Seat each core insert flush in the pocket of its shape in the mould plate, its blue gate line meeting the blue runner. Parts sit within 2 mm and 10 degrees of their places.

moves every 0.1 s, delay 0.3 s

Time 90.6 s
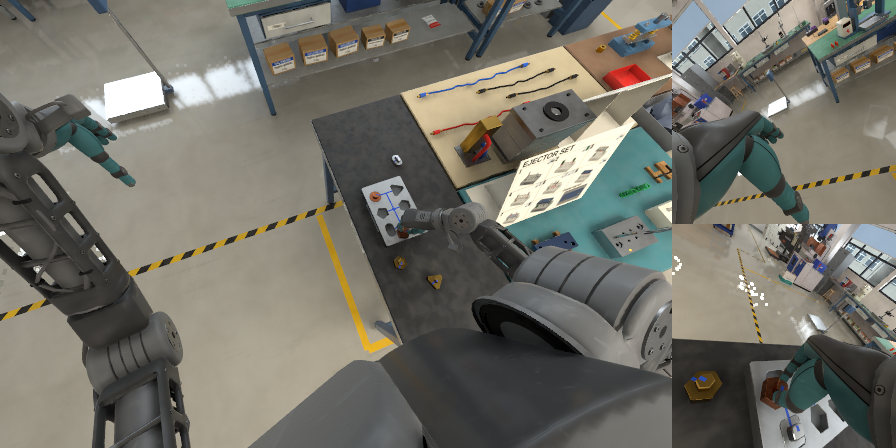C571 R560688308500600500405500532005t516534624i516562625m507545563r490543555e630615230 L398590314500600500559500419096t515512623i521394624m504394625r487393622e419606231

R488500517500486500500
R487500516500485500500
R486500518501485500500
R487499518501485500500
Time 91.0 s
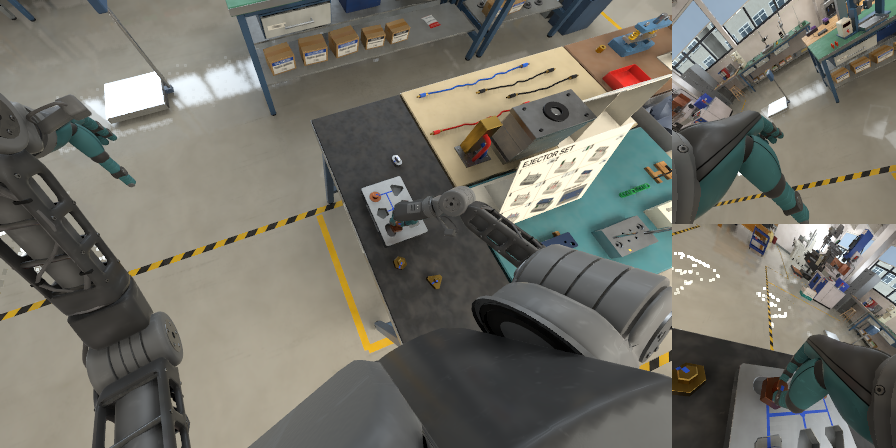C571 R556688314500600501401500513005t516534624i516562625m507545563r490543555e631618246 L398590314500600500559500419096t515512623i521394624m504394625r487393622e419606231

R488499517501486500500
R490499516500487500500
R491499514500488500500
R493501510500491500500
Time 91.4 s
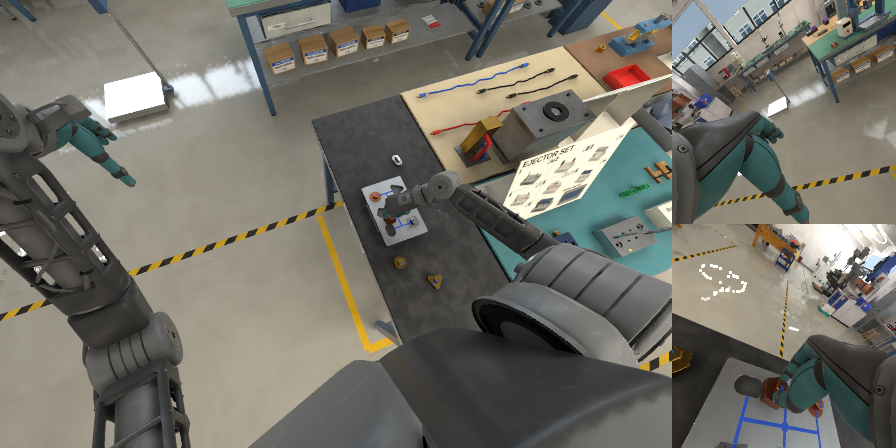C571 R549688322500600501401500489005t516534624i516562625m507545563r490543555e629620261 L398590314500600500559500419096t515512623i521394624m504394625r487393622e419606231

R494503507500494500500
R496504503500497500500
R498502502
R500501501
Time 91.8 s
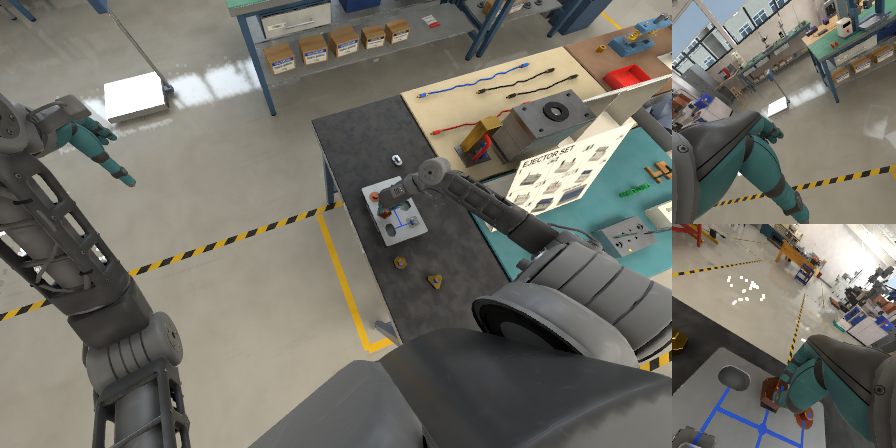C571 R546688328500600502404500472005t516534624i516562625m507545563r490543555e625621272 L398590314500600500559500419096t515512623i521394624m504394625r487393622e419606231

hold
hold
hold
hold
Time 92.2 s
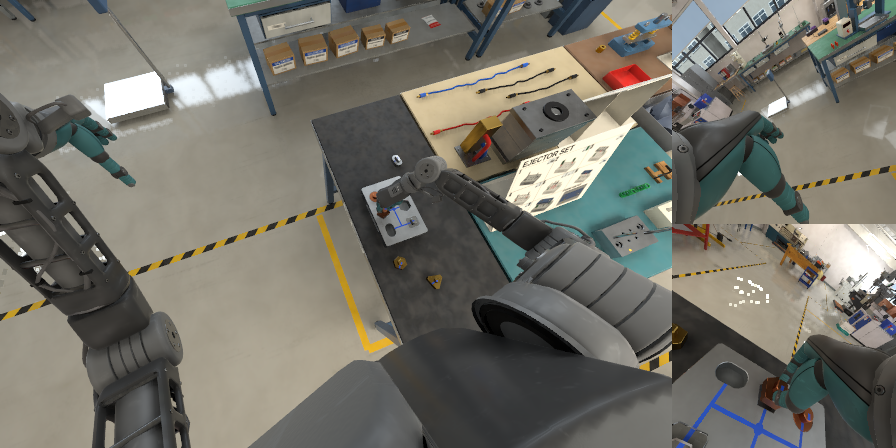C571 R545690329500600502405501469005t516534624i516562625m507545563r490543555e624622274 L398590314500600500559500419096t515512623i521394624m504394625r487393622e419606231

R500500500500499500500
R500500501500498501500
R501501502500497501500
R501502502499497501500
R501502501499498501500
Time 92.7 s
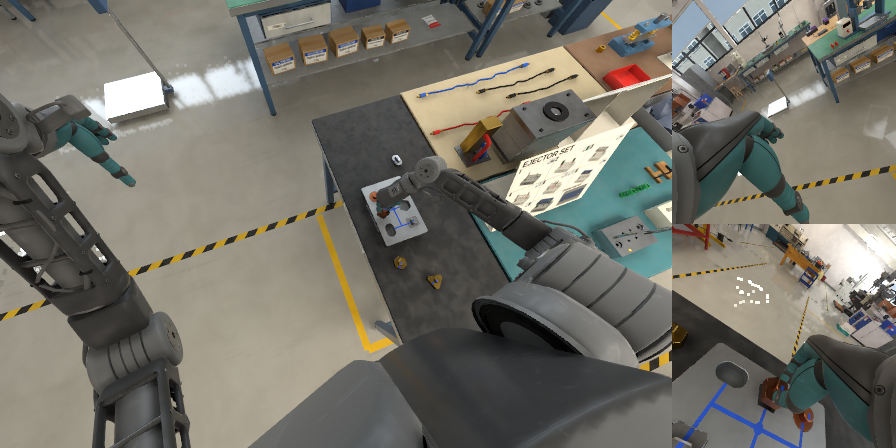C571 R545690329500600502405500469005t516534624i516562625m507545563r490543555e624622274 L398590314500600500559500419096t515512623i521394624m504394625r487393622e419606231

R500502500
R501503500500499500500
R500503500
R500502500
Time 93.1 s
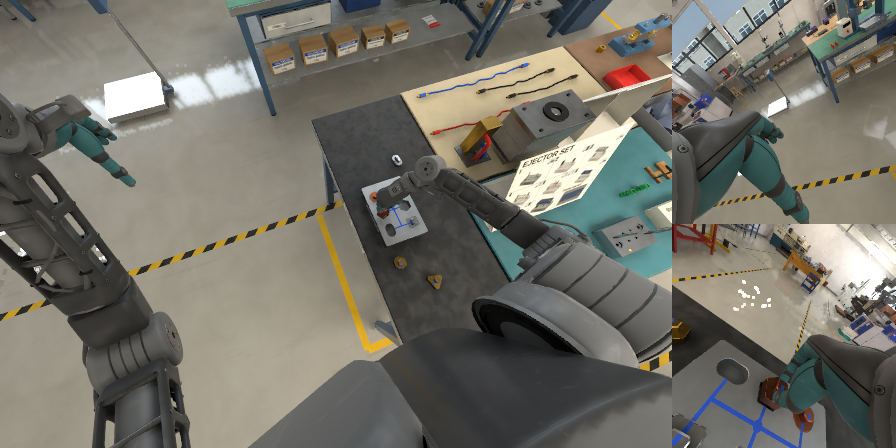C571 R545691329498600501406498466005t516534624i516562625m507545563r490543555e623622275 L398590314500600500559500419096t515512623i521394624m504394625r487393622e419606231

R499502500
R499503500
R499503500
R499498500
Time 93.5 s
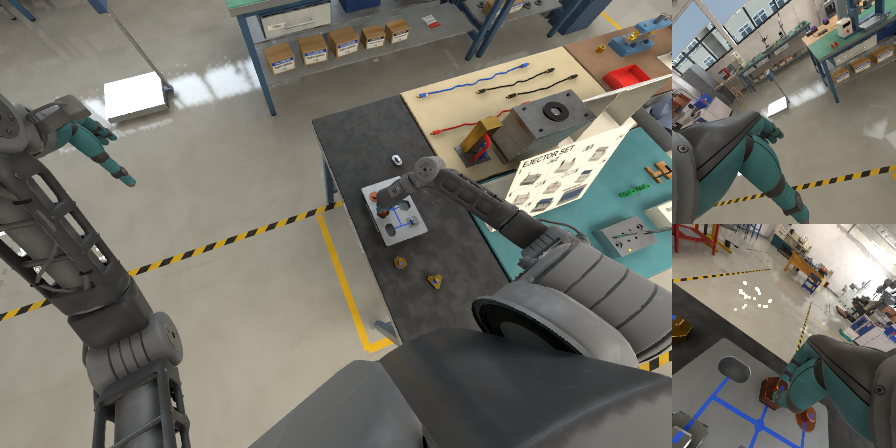C571 R545692329498600501406499465005t516534624i516562625m507545563r490543555e622622275 L398590314500600500559500419096t515512623i521394624m504394625r487393622e419606231

hold
hold
hold
hold
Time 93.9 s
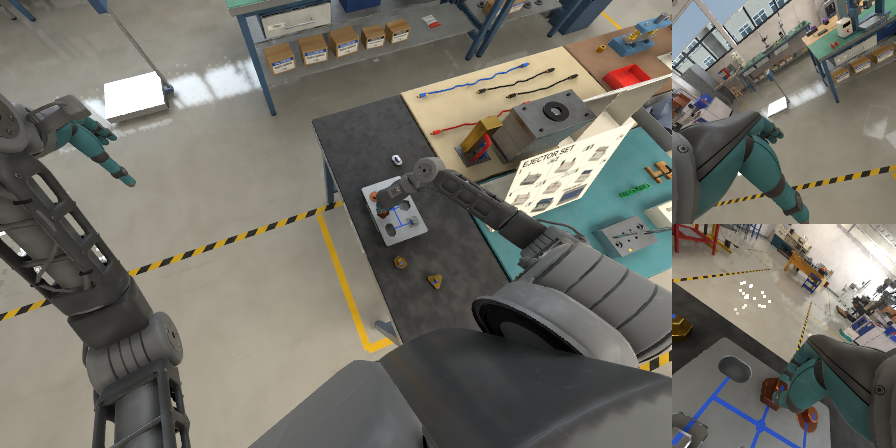C571 R545693329498600501406499465005t516533624i516561625m507545563r490543555e622623275 L398590314500600500559500419096t515512623i521394624m504394625r487393622e419606231

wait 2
R500500501
R501501501
R501502501
R500502500
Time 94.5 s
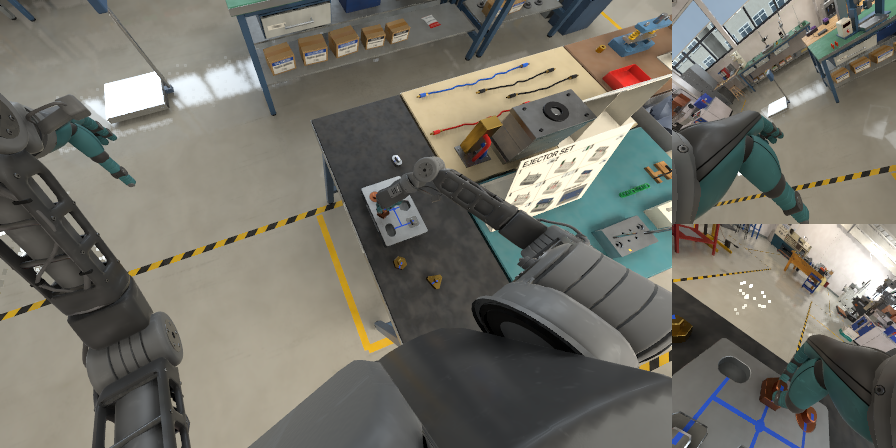C571 R545693329498600501406499465005t516533624i516561625m507545563r490543555e622623275 L398590314500600500559500419096t515512623i521394624m504394625r487393622e419606231

R500502500
R500503501
R500504501
R500503501
